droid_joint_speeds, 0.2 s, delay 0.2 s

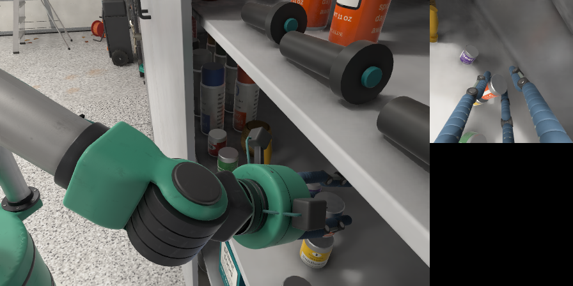R joints -13 -37 83 71 82 42 -13, 691 350 139, 46 78 -42, 22 36 91, 53. Torso joints 6. Camera 680 -43 491, -38 72 -58, 88 48 2

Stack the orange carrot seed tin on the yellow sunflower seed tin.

[0.00, 0.19, -0.30, 0.23, 0.13, -0.01, -0.18, 0.89, 0.000]
